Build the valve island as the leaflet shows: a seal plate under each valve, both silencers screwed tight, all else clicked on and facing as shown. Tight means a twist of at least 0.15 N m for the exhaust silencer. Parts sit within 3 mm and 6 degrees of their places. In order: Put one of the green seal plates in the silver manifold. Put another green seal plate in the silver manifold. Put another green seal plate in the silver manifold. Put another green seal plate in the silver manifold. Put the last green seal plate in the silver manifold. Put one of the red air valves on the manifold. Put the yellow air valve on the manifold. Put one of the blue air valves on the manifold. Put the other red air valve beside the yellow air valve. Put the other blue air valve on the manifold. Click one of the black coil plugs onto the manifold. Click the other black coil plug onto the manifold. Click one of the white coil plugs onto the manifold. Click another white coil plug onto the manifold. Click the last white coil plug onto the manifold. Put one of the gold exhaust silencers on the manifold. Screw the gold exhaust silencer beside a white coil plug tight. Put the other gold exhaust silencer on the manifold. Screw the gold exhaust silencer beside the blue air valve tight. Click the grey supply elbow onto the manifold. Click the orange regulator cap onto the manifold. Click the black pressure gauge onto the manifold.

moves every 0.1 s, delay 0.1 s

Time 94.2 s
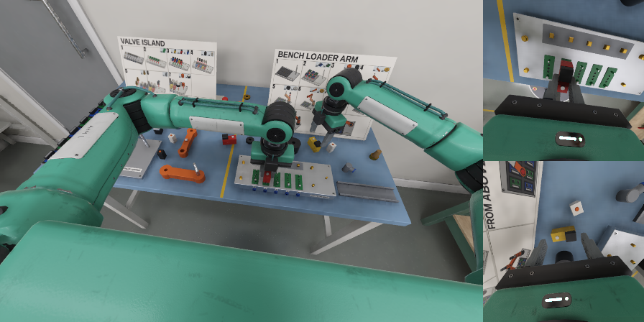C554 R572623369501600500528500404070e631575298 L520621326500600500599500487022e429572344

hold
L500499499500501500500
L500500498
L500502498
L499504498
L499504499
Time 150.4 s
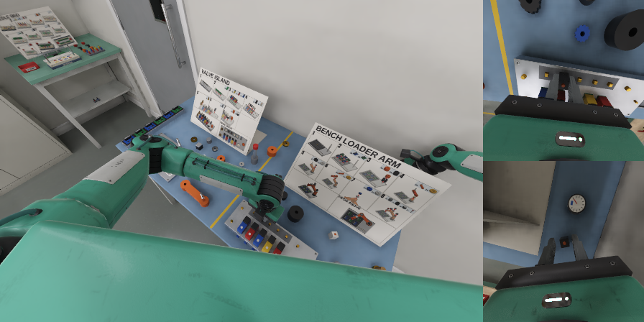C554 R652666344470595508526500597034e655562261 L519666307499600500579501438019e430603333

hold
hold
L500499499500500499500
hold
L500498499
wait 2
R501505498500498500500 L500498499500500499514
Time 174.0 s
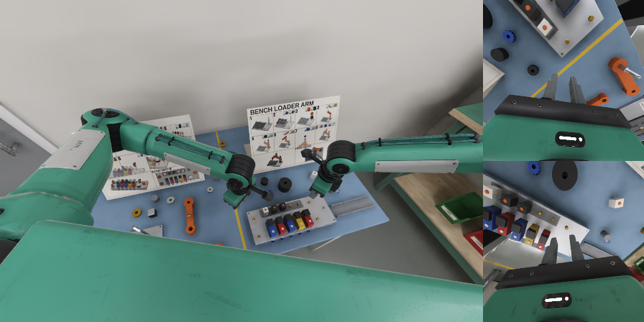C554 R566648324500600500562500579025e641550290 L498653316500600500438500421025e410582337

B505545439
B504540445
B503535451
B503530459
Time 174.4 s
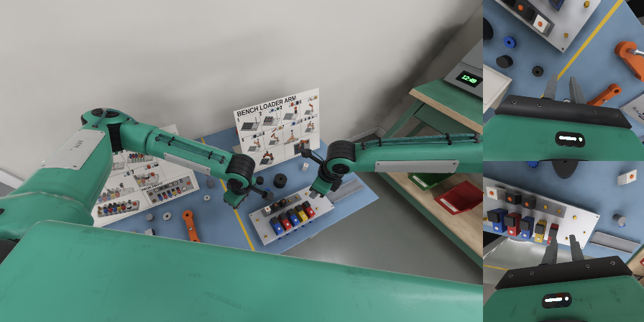C554 R566648323500600500562500579025e641550289 L498653316500600500438500421025e410582337

B502525467
B501519475
B501512483
B501505492
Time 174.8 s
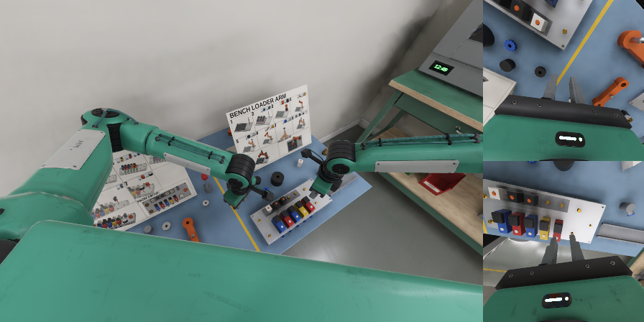C554 R566648323500600500562500579025e642550290 L498653316500600500438500421025e410582337

hold
hold
hold
hold
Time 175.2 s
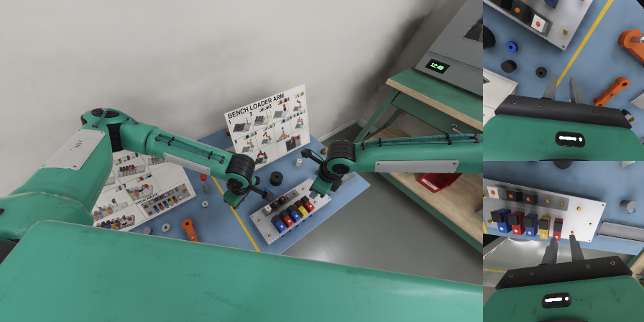C554 R566648323500600500561500579025e641550290 L498653316499600500438500421025e409582337

R499501509500498500509
R500504522500495500500
R501507539500492500500
R502510551500490500500e480506523
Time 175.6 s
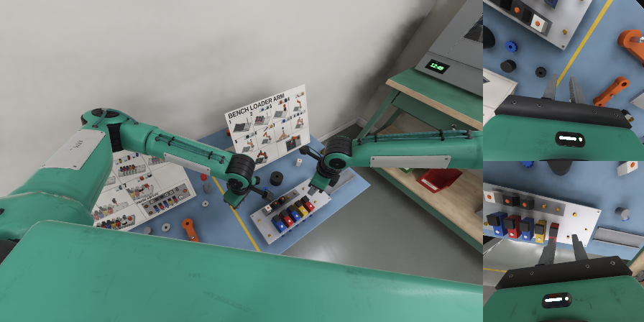C553 R566650333500600500556500583034e638551293 L498653316500600500438500421025e409582337

R502512558500489500500e475506527
R502512561501488500500
R503511561501487500500
R504511558501488499500
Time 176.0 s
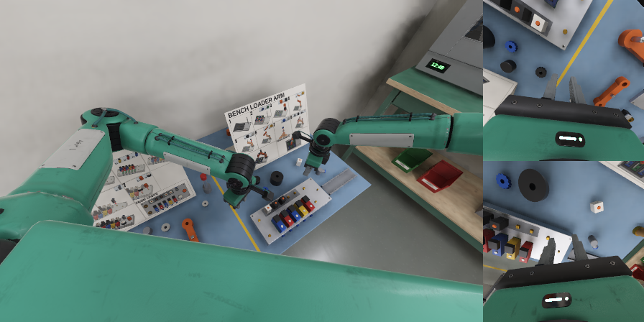C554 R568655358500600499540501591034e628554304 L498653316500600500438500421025e409582337

R503512550501490499500e472516522
R501511539501492500500e475514518
R501513525501494500500e482515512
R501516512e488515507
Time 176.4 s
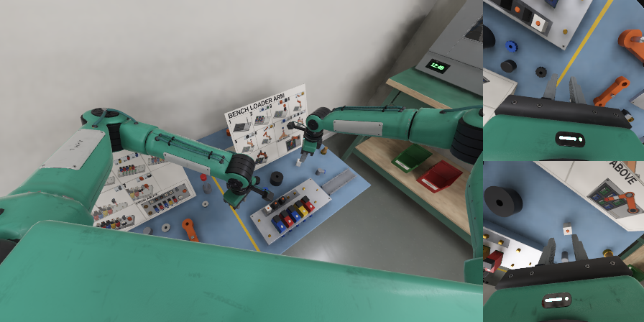C554 R568661376500600499529501596034e618561311 L498653316500600500438500421025e410582337

R501514503e493510503
R500508499
R500504498
hold
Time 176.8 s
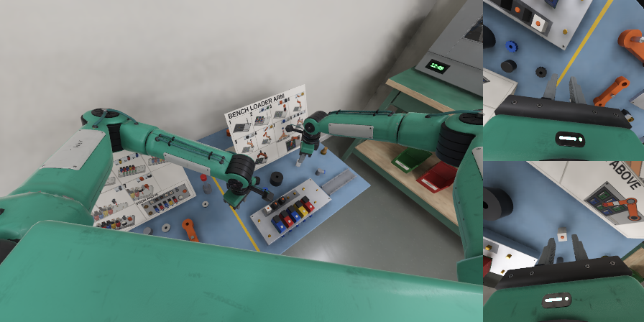C554 R569666377500600500528500596034e616564312 L498653316500600500438500421025e409583337

hold
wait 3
R500499498
R501499498
hold
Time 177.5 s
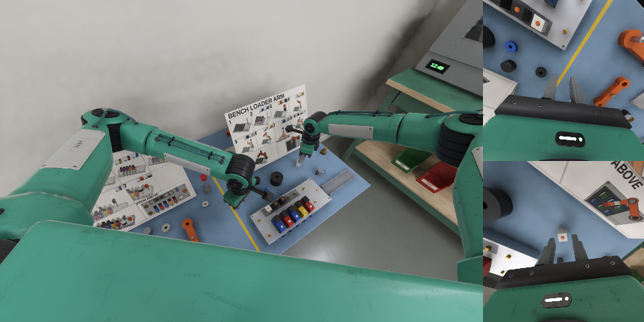C554 R569666377500600500528500596034e617564311 L498653316500600500438500421025e409583337

hold
hold
R499505498500503500500
R499511497500506500500
R499515498
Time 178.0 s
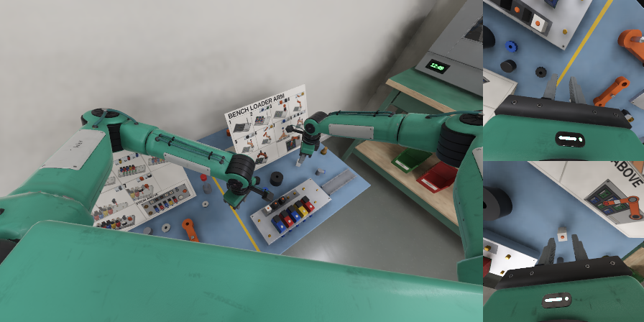C554 R569668376500600500531500595034e616566312 L498653316500600500438500421025e409583337

R499515499
R499511499
R499507499
hold
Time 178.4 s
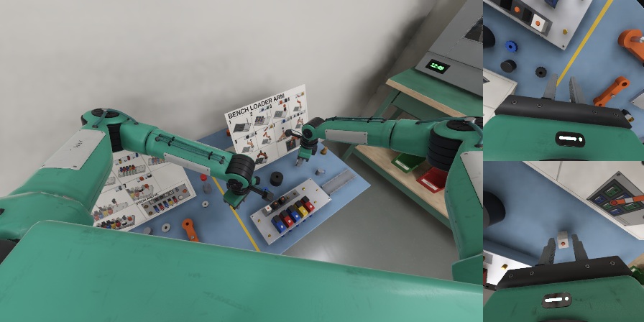C554 R569674376500600500533500594034e615569312 L498653316500600500438500421025e409583337

hold
R500499499501500500476
hold
R500499499500500500500
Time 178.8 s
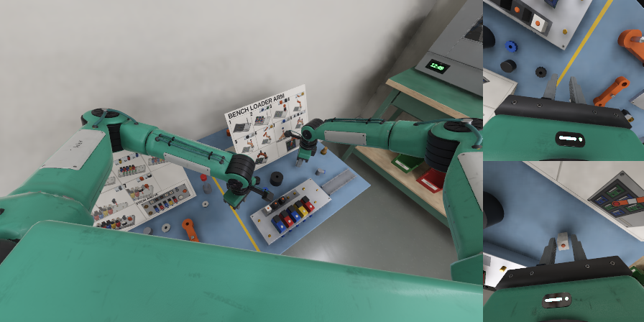C554 R569674376500600500533500594020e615569312 L498653316500600500438500421025e409583337

hold
R499499499
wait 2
R499487498
R498475495500502500500e505483499
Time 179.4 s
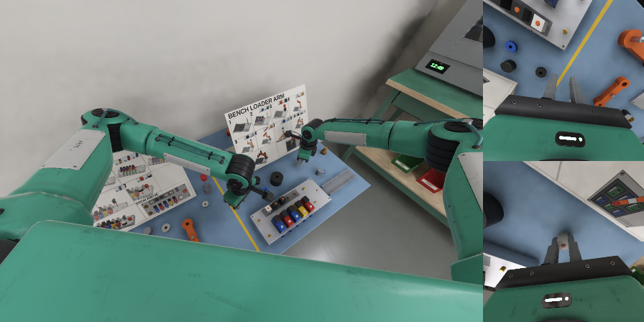C554 R569674376500600500533500594019e615569312 L498653316500600500438500421025e409583337

R495466484500507500500
R491465470500512500500
R486473455500519500500
R482484443499525500500e516484488 Le500501500
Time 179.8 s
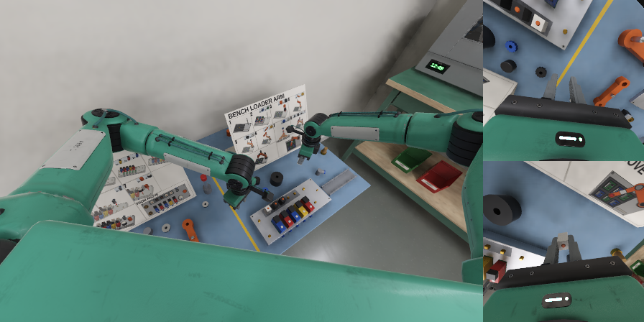C554 R567662370500600501542499591019e621560309 L498654316500600500438500421025e409583337

R481492437499527500500e514490489
R482494439499527500500e513494490
R485497447499523500500e509499492
R488501457499518500500e506502495
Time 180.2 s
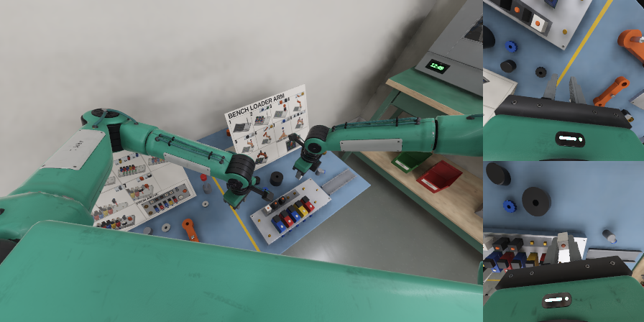C554 R559657343500600501576499565019e629554303 L498653316500600500438500421025e409583337

R492509473499512500500
R496516487500506500500
R497515496
R498510499
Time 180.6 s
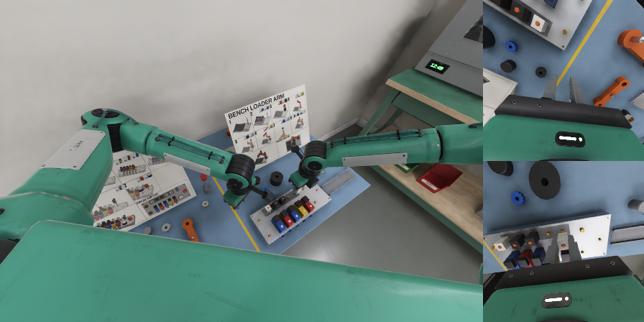C554 R556662333500600500585500553019e628558303 L498653316500600500438500421025e409583337

R499504499
hold
hold
hold
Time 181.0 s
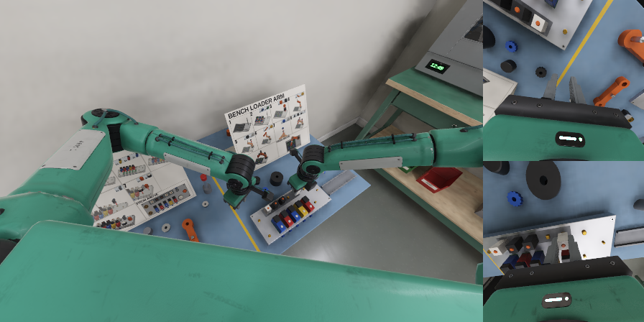C554 R556664333500600500585500553019e628559303 L498653316500600500438500421025e409583337

hold
hold
hold
R499499500
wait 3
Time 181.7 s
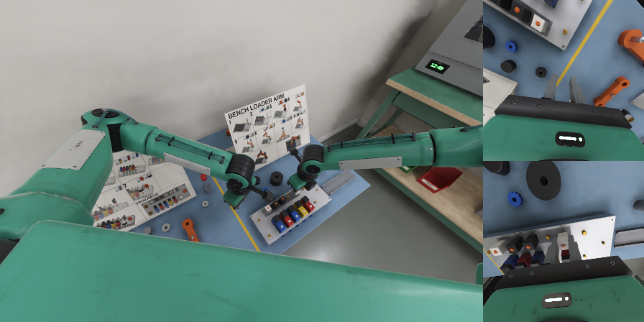C554 R555664333500600500585500553019e628559303 L498653316500600500438500421025e409583337

hold
hold
R499500500
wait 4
R499499500
R499501500500501500500
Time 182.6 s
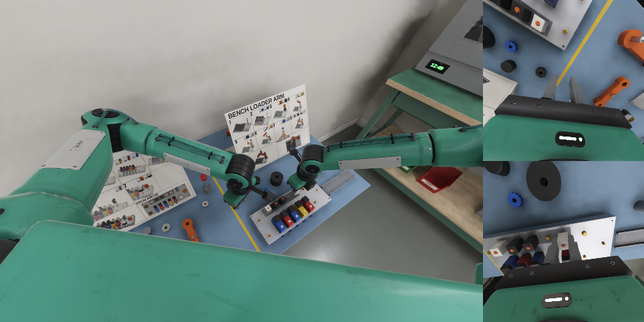C554 R555664334500600500585500553019e628559304 L498653316500600500438500421025e409583337

R499503500
R499505499
R499505500
R500506500
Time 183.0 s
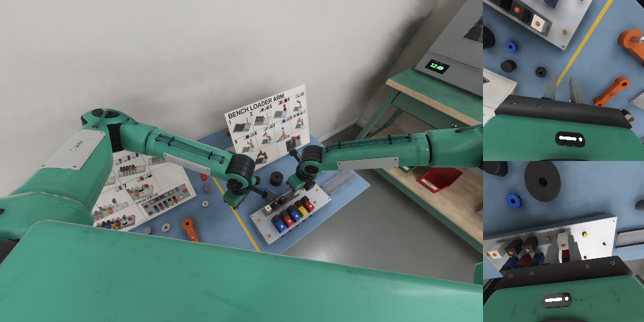C554 R555665334501600500585500553019e627560304 L498653316500600500438500421025e409583337

R500506500
R500508500
R500509500
R499508500
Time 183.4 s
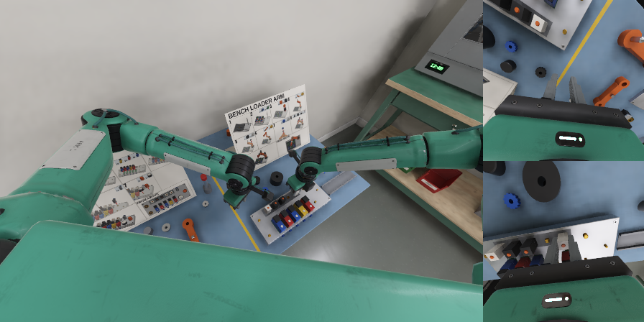C553 R555667334500600500585500553019e627562305 L498653316500600500438500421025e409583338

R500499500
hold
hold
hold
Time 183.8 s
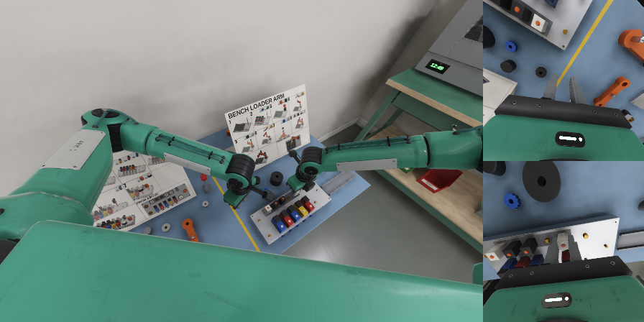C554 R555667334500600500585500553019e627561304 L498653316500600500438500421025e409583337

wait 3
R500498500
hold
hold
Le502492503
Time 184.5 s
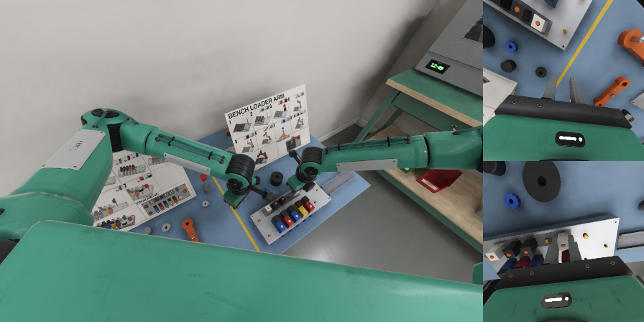C554 R555667334500600500585500553019e627561304 L498653316500600500438500421025e409583337

Le507477508
Le511464512
Le514463511
Le516462510
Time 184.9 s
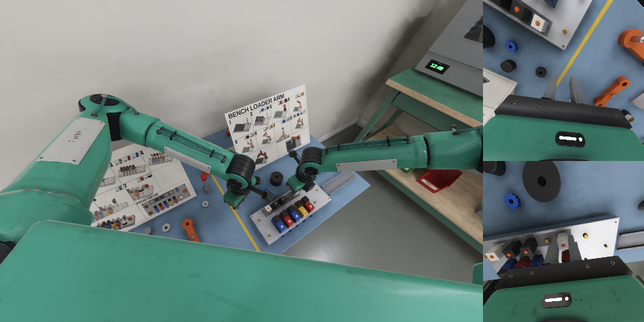C554 R555667334500600500585500553019e627562304 L498654316500600500438500421025e414570341

Le519462508
Le519460507
Re499499501 L500499499e522461505
Le517471503
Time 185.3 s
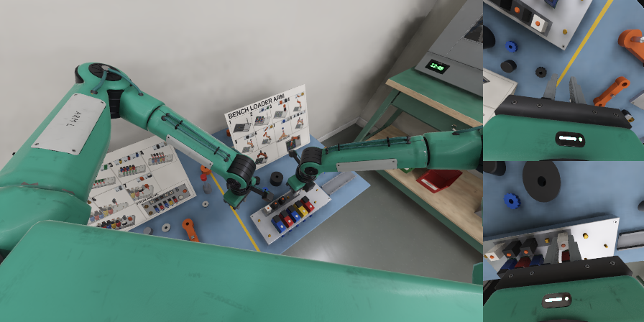C554 R555667334500600500585500553019e627562304 L498654316500600500438500421025e422554344

hold
hold
hold
hold
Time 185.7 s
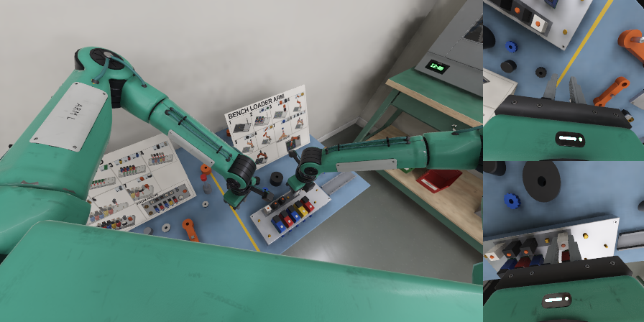C554 R555667334500600500585500553019e627562304 L498654316500600500438500421025e424551344

hold
R500499500500500500515 L495496509502494503509
R500499500500500500506 L489492521504485505500
L480489535507474507500e493485497
R499498499 L471488545510466509500
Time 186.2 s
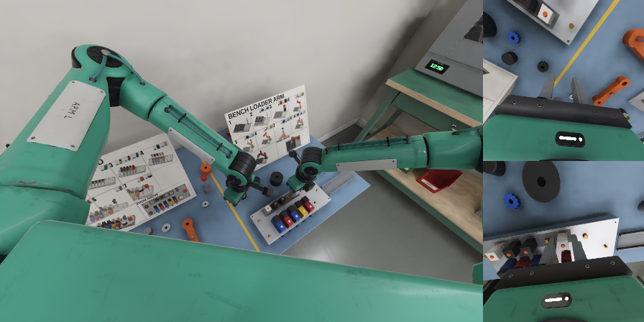C554 R555667334500600500585500553025e627562304 L495652322494600503451500413034e422547344

L463491549509458508500
R498496499 L457496548508454505500
R498488499 L453502546508452502500e463503491
R499478501 L452505544507452501500e468504491
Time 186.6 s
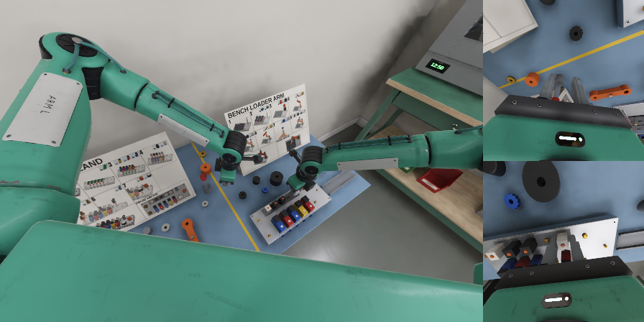C554 R555665334500600500585500553025e628560303 L479648343481598507511510401034e409544341

R503474505 L453507542507452501500e465515489
R509476509500499500515 L454508541507453502500e468524489
R518485520500498500500 L454509539507453502500e474520490
R527494533500497500500 L454507539508452502500e482510492
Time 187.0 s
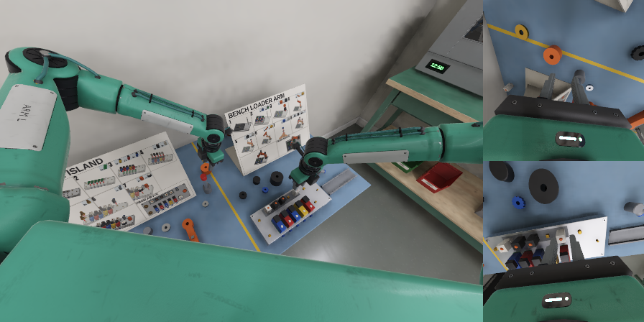C554 R558655337500600500584500554040e631554301 L459652361475597501573519434034e395551336

R535502541500497500500 L451509538509452503500
R540503546500496500500e501504500 L449508537509453504500
R542504549500496500500 L447506532510454503500
R541505550501496500500 L446507526511456503500
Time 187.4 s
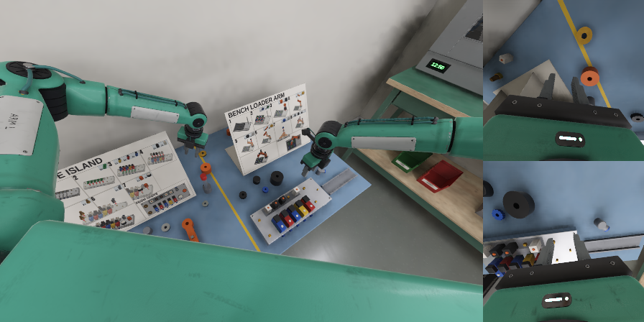C554 R573656356500600499581501558040e631555300 L438655377473596494596527500034e388554332

R541504549501496499500e490511509 L446507517512460502500e481506488
R542503549501496499500e486511512 L448506510512465501500e479503486
R541502548501496500500e483515514 L453505502511472500500
R539502547501497500500e478518517 L459504495510478499500
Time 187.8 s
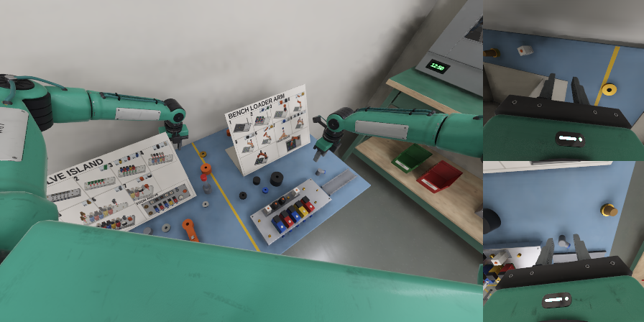C554 R591659377500600499578500563040e627561304 L415659384474596495579524556034e378556325

R532501541501497499500 L467502490510484498500
R525503533501497499500 L470501488509488498500
R516510520 L473501486507490498500
R509515510 L475501486507490498500
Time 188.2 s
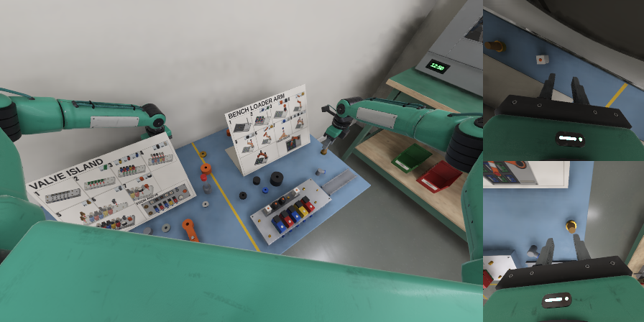C554 R604660394500600500575501566040e619568310 L401661380477597502564514576034e366556314

R504514503 L477502486507490497500e479508476
R501509500 L476503487506491497500e480511475
R500505498 L478506488505492498500e485507480
L482508491504494498500e492502489
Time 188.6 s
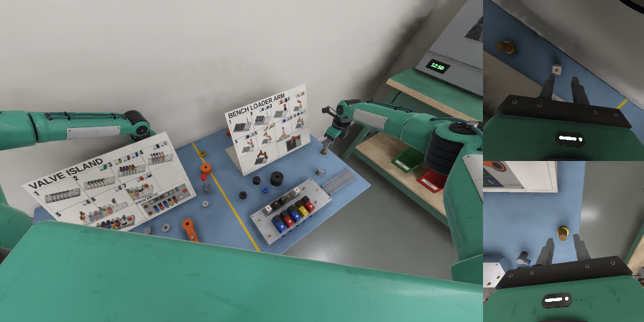C554 R605665396500600500575500566040e616571311 L390662375480598508553504585034e357559303

L490509495503497499500e498504497
L497506498
hold
L501500498
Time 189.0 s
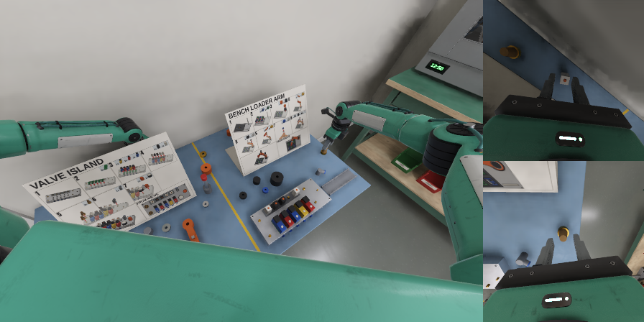C554 R605666396500600500575500566040e616571311 L386666374481598511549500587034e356560302

hold
hold
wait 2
R501499498 L502499499
hold
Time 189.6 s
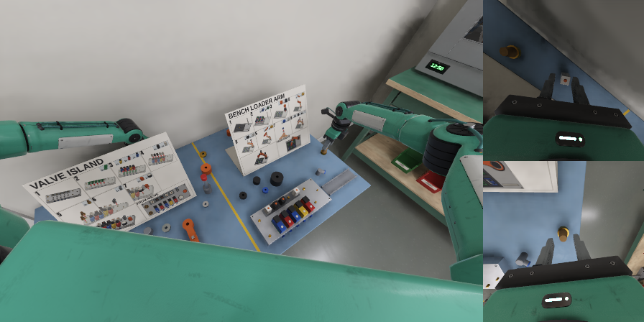C554 R605666396500600500575500566040e616571311 L387666373481598510549500587034e356560302

L502498499
hold
hold
hold
Le504498506
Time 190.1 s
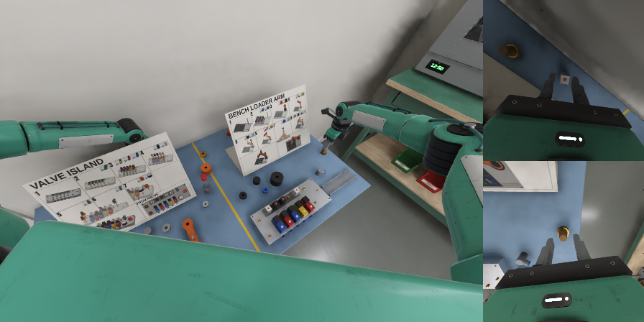C554 R605666396500600500575500566040e616571311 L387666374481598510549500587034e356560302

Le507490511
L501499499e508485512
Re496502502 Le510483514
Le513481516
